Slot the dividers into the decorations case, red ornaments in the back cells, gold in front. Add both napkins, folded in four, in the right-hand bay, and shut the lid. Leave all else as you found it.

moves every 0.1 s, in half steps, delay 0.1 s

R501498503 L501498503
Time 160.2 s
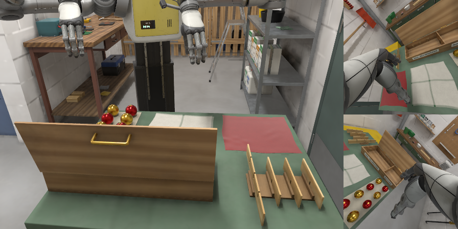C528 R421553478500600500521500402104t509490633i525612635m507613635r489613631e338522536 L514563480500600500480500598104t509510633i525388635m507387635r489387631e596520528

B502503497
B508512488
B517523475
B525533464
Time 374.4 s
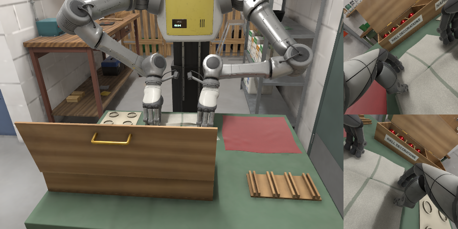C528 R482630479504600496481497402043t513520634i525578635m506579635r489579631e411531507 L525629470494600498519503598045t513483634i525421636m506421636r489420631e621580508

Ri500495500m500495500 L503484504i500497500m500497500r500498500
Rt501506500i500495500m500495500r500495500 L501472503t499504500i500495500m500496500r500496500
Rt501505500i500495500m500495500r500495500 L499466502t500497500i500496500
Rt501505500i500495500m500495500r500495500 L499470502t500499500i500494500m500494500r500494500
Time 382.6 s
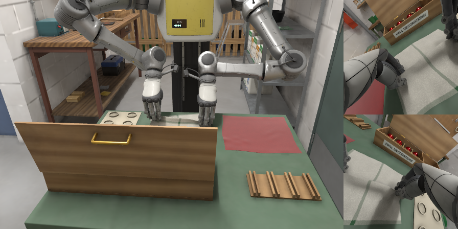C528 R482623479504600496481497402000t517543635i526553635m507553636r489552632e410526507 L526629480495600497502503600008t516464634i525440636m506439635r489439631e618586512

Rt506544475 Lt501496500i500506499m500505500r500505500
Rt506544475 Lt501495500i500506499m500505500r500506500
Rt506544475 Lt501494500m500505500r500506500
Rt506544475 Lm500505500
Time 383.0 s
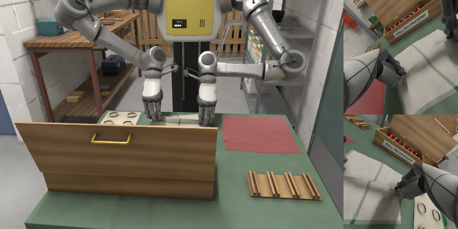C528 R482623479504600496481497402000t517543635i526553635m507553636r489552632e410526507 L526629480495600497502503600000t517461635i526446636m506445636r489446632e618586512

Rt506544475 Lt501496499i499502499m500502499
Rt506544475 Lt502485495i497509497m500506497
Rt506544475 Lt504469487i495518492m499511494
Rt506544475 Lt506456476i493525487m498515491
Rt506544475 Lt507454475i493525486m498516491
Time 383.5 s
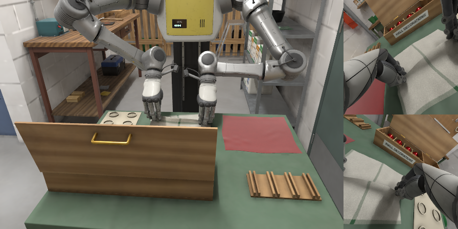C528 R482623479504600496481497402000t517543635i526553635m507553636r489552632e410526507 L526629480495600497502503600000t517460635i524447635m507446636r489448632e618586512

Rt506544475 Lt506455475
Rt506544475 Lt506455475
Rt506544475 Lt506456475i492524487
R499494502t506544475 L502496501500502500500t506456475
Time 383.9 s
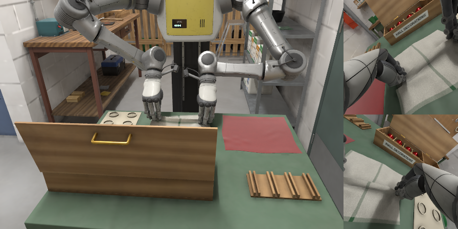C528 R482623479504600496481497402000t517543635i526553635m507553636r489552632e410526507 L526629480495600497502503600000t517459635i525448635m508445637r489448632e618586512

R501488503t506544475 L502488501500504500500t506456475i492524487
R500480504t506544475 L501476498499506502500t506455475
R500474504t506544475 L501468498501508503500t506455475
R500468504t506544475 L501462498501508503500t506455475
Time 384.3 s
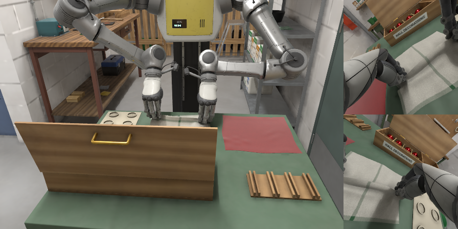C528 R482620480504600496481497402000t517543635i526553635m507553636r489552632e409524508 L527626480494600497506503600000t517459635i526448635m508445637r489448632e620584511

R500468504500498500500t506544475e495472502 L501460498501506503500t506455475
R500468504501498498500t506544475e496470505 L501460498501504503500t506455475
R500468504501498498500t506544475e491468505 L499460497t506455475
R500468504501498498500t506544475 L499460497500502500500t506455475e499476479
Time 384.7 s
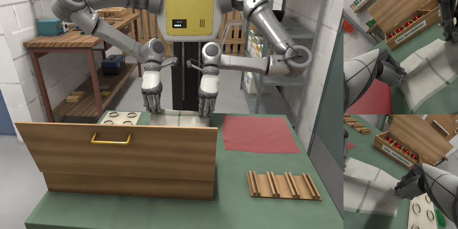C528 R482614480505600497482498402000t517543635i526553635m507553636r489552632e408518509 L527618479492600498510503600000t517459635i526448635m508445637r489448632e621580509

R500466504t506544475 L499462497501502498500t506455475
R500466504501498498500t506544475 L499460497t506455475
R500468504501496498500t506544475 L501460498503502499500t506455475
R500468504t506544475 L501460498t506455475
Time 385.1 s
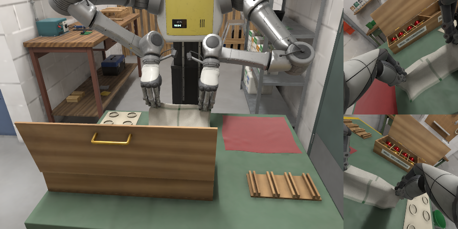C528 R482607481506600497484498401000t517543635i526553635m507553636r489552632e406512510 L526610478492600499511502599000t517459635i526448635m508445637r489448632e621576505

R500468504502498501500t506544475 L501460498t506455475
R500468504500498500500t506544475 L499460497t506455475
R500468504501498498500t506544475e496470509 L499460497t506455475e498474481
R500468504501498498500t506544475 L499462497502502501500t506455475e497474483
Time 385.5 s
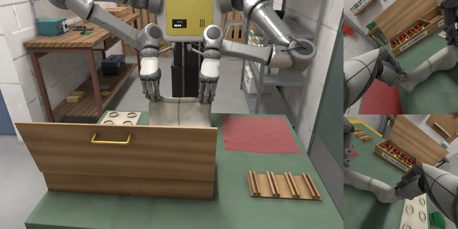C528 R482601481507600498486499401000t517543635i526553635m507553636r489552632e405507512 L526602477492600500511501599000t517459635i526448635m508445637r489448632e620572502

R500466504501498498500t506544475 L499460497t506455475e497476483
R500470504t506544475 L500464500t506455475
R501476503500498500500t506544475 L500472500501500498500t506455475
R500486504t506544475 L501482498t506455475
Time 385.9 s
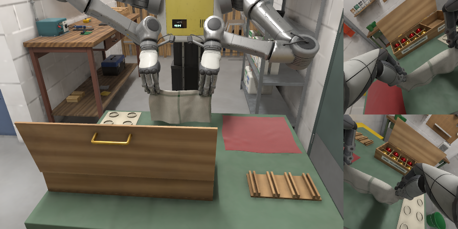C528 R482595482508600499487500401000t517543635i526553635m507553636r489552632e403502514 L526595477492600500512501599000t517459635i526448635m508445637r489448632e619568499

Rt506544475 L500492500t506455475
Rt506544475 Lt506455475
R502498501t506544475 Lt506455475
Rt506544475 Lt506455475
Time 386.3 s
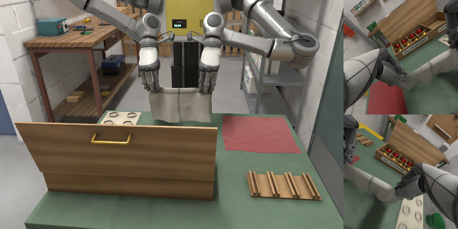C528 R482594482508600499487500401000t517543635i526553635m507553636r489552632e403501515 L526594476493600501512500599000t517459635i526448635m508445637r489448632e619567498

Rt506544475 Lt506455475
Rt506544475 Lt506455475
Rt506544475 Lt506455475
Rt506544475 Lt506455475
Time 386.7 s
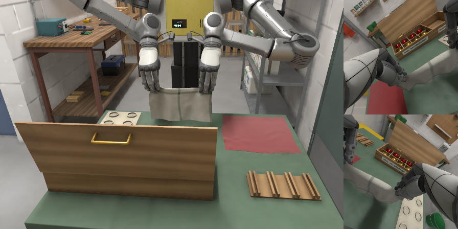C528 R482594482508600499487500401000t517543635i526553635m507553636r489552632e403501515 L526594476493600501512500599000t517459635i526448635m508445637r489448632e619567498

Rt506544475 Lt506455475
Rt506544475 Lt506455475
Rt506544475 Lt506455475
Rt506544475 Lt506455475
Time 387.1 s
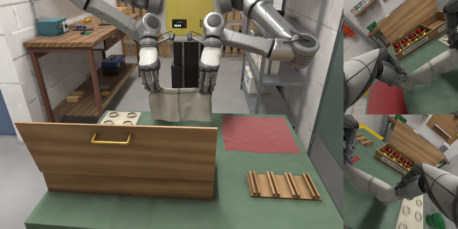C528 R482594482508600499487500401000t517543635i526553635m507553636r489552632e403501515 L526594476493600501512500599000t517459635i526448635m508445637r489448632e619567498

Rt506544475 Lt506455475
Rt506544475 Lt506455475
Rt506544475 Lt506455475
Rt506544475 Lt506455475
Rt506544475 Lt506455475
Rt506544475 Lt506455475
Rt506544475 Lt506455475
Rt506544475 Lt506455475
Rt506544475 Lt506455475
Rt506544475 Lt506455475
Rt506544475 Lt506455475
Rt506544475 Lt506455475
Rt506544475 Lt506455475
Rt506544475 Lt506455475
Rt506544475 Lt506455475
Rt506544475 Lt506455475
Rt506544475 Lt506455475
Rt506544475 Lt506455475
Rt506544475 Lt506455475
Rt506544475 Lt506455475
Rt506544475 Lt506455475
Rt506544475 Lt506455475
Rt506544475 Lt506455475
Rt506544475 Lt506455475
Rt506544475 Lt506455475
Rt506544475 Lt506455475
Rt506544475 Lt506455475
Rt506544475 Lt506455475
Rt506544475 Lt506455475
Rt506544475 Lt506455475
Rt506544475 Lt506455475
Rt506544475 Lt506455475
Rt506544475 Lt506455475
Rt506544475 Lt506455475
Rt506544475 Lt506455475
Rt506544475 Lt506455475
Rt506544475 Lt506455475
Rt506544475 Lt506455475
Rt506544475 Lt506455475
Rt506544475 Lt506455475
Rt506544475 Lt506455475
Rt506544475 Lt506455475
Rt506544475 Lt506455475
Rt506544475 Lt506455475
Rt506544475 Lt506455475
Rt506544475 Lt506455475
R501502503t506544475 L501502503t506455475
